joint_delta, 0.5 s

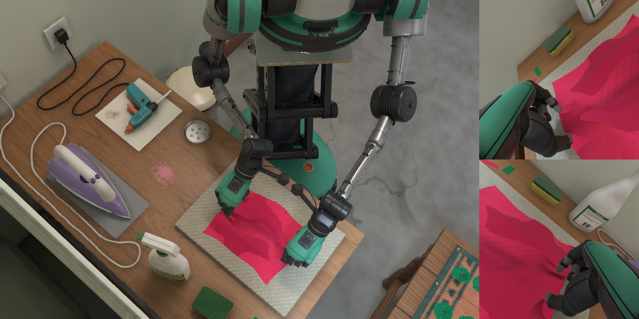R joints 1 13 -15 114 -20 -88 58, 435 -238 40, 0 0 -100, 73 -68 0, 23, tips 15 20 125, 15 73 126, 6 43 74, -10 40 66, -22 39 59. L joints 53 -1 -54 52 42 -51 -8, 582 -89 40, 0 1 -100, -69 73 1, 24, tips 15 -20 125, 15 -73 125, 6 -44 74, -10 -40 66, -22 -39 59. Torso joints 295. Camera 880 -322 1260, -44 8 -90, 9 99 5

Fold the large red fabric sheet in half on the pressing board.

R497519514498512528485499t500500500i500500500m500500500r500500500l500500500 L495487499496469521541501t500500500i500500500m500500500r500500500l500500500
